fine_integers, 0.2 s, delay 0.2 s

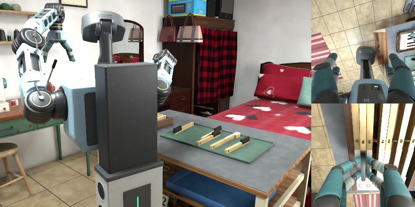R 530 -365 78, 0 -1 -100, -98 -20 0, 5, tips 19 -10 131, 19 11 130, -19 11 131, -19 -10 130. L 475 60 429, 0 0 -100, 0 -100 0, 112, tips 19 66 131, 19 -66 131, -19 -66 131, -19 66 131. Base. Camera -874 406 520, 81 -54 -23, -56 -83 0
53034,-36498,7756,24226,-19856,154,473,1861,-1001,13094,1857,1092,13026,-1857,1091,13074,-1857,-1008,13044,47483,5971,42889,-31402,-5,21,11170,1856,6610,13104,1857,-6609,13104,-1857,-6608,13104,-1857,6613,13102,0,0,0

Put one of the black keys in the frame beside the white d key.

53061,-36497,7748,24218,-19854,184,935,1861,-1264,13122,1857,1387,13052,-1857,1375,13093,-1857,-1278,13060,47493,5969,42887,-31399,-4,27,11170,1856,6610,13104,1857,-6609,13104,-1857,-6608,13104,-1857,6613,13102,5,-5,3
